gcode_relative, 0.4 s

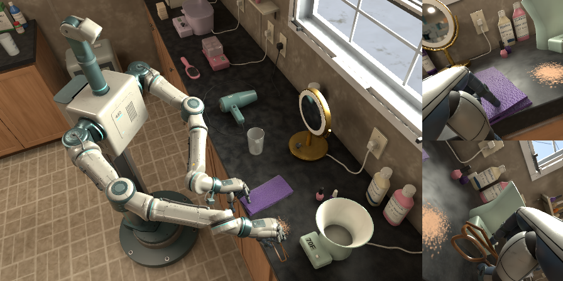R 829 -220 81, 51 -8 -86, 70 63 35, 17, tips 15 19 122, 15 70 122, 7 32 70, -8 29 64, -17 31 56. L 663 -81 13, 47 -5 -88, -64 -71 -30, 43, tips 15 10 122, 21 -59 122, 6 -36 87, -8 -31 78, -19 -32 71. Camera 915 -683 1135, -34 57 -75, 91 40 -11

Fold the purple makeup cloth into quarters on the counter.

T1 G91 G1 X0.0 Y0.0 Z0.0 A0.0 B0.0 C0.0 S1.4
T2 G91 G1 X-14.9 Y-9.5 Z-1.9 A8.0 B-9.8 C-0.8 S41.8
